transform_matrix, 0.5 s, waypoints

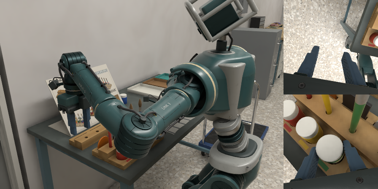R 296 139 71, 37 52 -77, 81 -58 0, 47. L 290 481 245, 0 0 -100, 1 -100 0, 44. Base. Camera -287 925 614, 56 -75 -35, -80 -60 -1
right matrix: 0.444 0.814 0.375 0.296 0.626 -0.581 0.520 0.139 0.641 0.004 -0.767 0.071; gripper: 0.047
left matrix: 1.000 0.005 -0.001 0.290 0.005 -1.000 -0.001 0.481 -0.001 0.001 -1.000 0.245; gripper: 0.044
base: 0.000 0.000 0.000

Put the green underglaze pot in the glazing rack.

right matrix: 0.443 0.814 0.375 0.294 0.626 -0.580 0.521 0.137 0.642 0.004 -0.767 0.066; gripper: 0.042
